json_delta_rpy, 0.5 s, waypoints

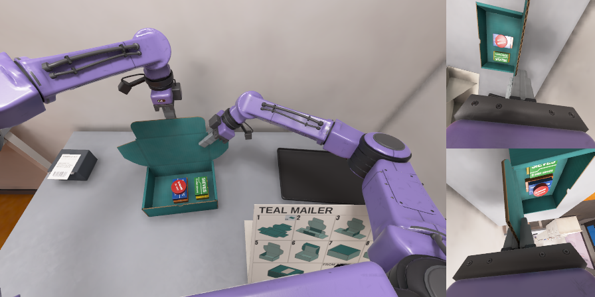R 565 -13 201, 2 71 -71, -100 4 1, 7. L 580 76 314, 0 0 -100, 100 -4 0, 0. Base. Head -9 53. Camera 124 -12 739, 59 -9 -80, -16 -99 0

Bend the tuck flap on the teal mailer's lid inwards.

{"right": {"position": {"x": -0.1, "y": 0.0, "z": 0.0}, "rotation": {"roll": 0.0, "pitch": -0.3, "yaw": -0.1}, "grip": 0.00}, "left": {"position": {"x": -52.6, "y": 3.4, "z": -40.6}, "rotation": {"roll": -0.6, "pitch": -12.6, "yaw": 0.3}}, "base": {"forward": 0.2, "left": 0.0, "turn_left": 0.0}}
